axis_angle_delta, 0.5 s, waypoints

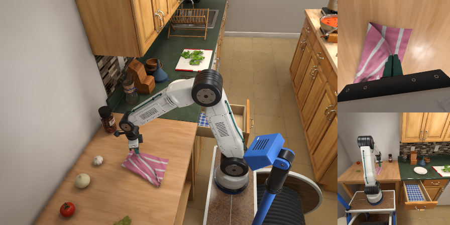R 744 -14 976, 0 1 -100, 34 -94 -1, 2. Camera 305 666 1924, 24 -71 -66, -96 -26 -8

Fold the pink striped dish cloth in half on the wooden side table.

position: 1.0 -1.0 -0.4; rotation: -0.07 -0.09 0.99 3.8; gripper: 0.0
